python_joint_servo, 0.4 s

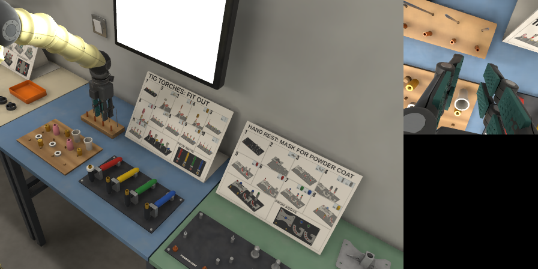R joints 144 -3 11 95 -6 -49 15, 779 -92 131, 0 0 -100, 0 -100 0, 32. Torso joints 555. Base. Camera 21 -1010 1026, 66 39 -64, 57 -81 10
arm.servo_j([2.509, -0.054, 0.199, 1.659, -0.098, -0.856, 0.258])
arm.gripper.move(0.032)
torso.move(0.555)
base.move(0.000, 0.000, 0.000)

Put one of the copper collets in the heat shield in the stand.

arm.servo_j([2.490, -0.054, 0.195, 1.654, -0.100, -0.841, 0.256])
arm.gripper.move(0.029)
